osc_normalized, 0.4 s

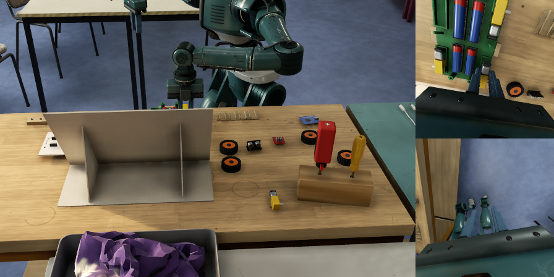R 342 -191 204, 0 0 -100, -1 -100 0, 30. L 409 329 87, 0 0 -100, -89 45 0, 18. Base. Camera 1021 1509 844, -43 -73 -54, -86 51 0

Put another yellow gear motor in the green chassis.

[0.000, 0.000, 0.000, 0.000, 0.000, 0.000, 0.45, 0.007, 0.012, -0.068, 0.000, 0.000, 0.000, 0.78, 0.000, 0.000, 0.000]
